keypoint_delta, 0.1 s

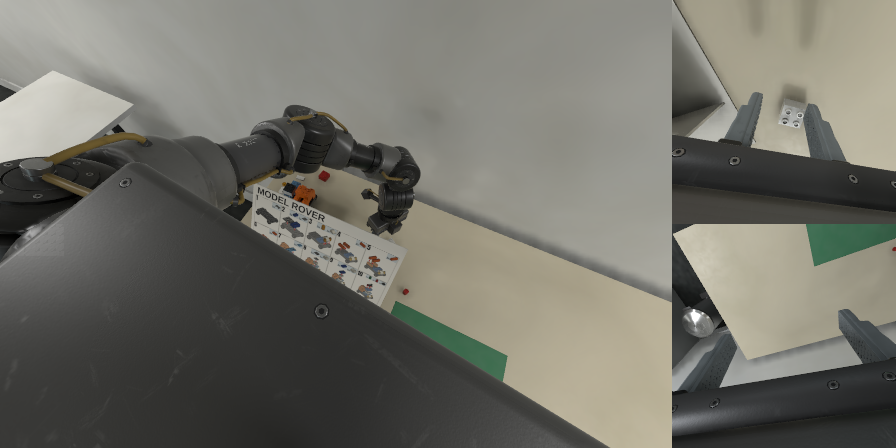R 568 281 -57, 0 100 0, -85 0 53, 110. L 146 767 376, -1 100 -1, 85 1 53, 45. Base. Head 32 62. Camera 831, 0 88 47, 100 0 0

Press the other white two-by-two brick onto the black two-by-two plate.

R500500500 L528513485503500497499501504 B500500500
